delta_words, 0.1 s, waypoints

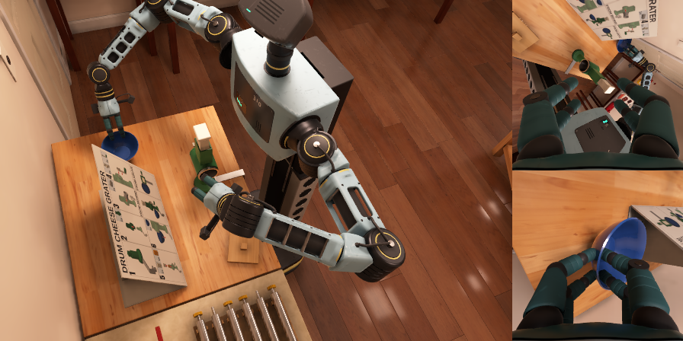R -385 1215 860, 19 85 -50, 30 -53 -79, 0, tips 19 -7 130, 19 8 131, -19 8 130, -19 -7 130. L -31 901 477, -31 73 61, -77 -57 29, 53, tips 18 34 131, 19 -35 131, -19 -34 131, -19 34 131. Base. Camera 1301, 7 85 52, 100 -8 0

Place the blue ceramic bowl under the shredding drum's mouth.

R right 33 up 6 away 4 ccw 9 tipright 1t500519489i500469479m500471480r500528482 L right 0 tipaway 0 open 1i500500500m500499500r500500500 B500500500
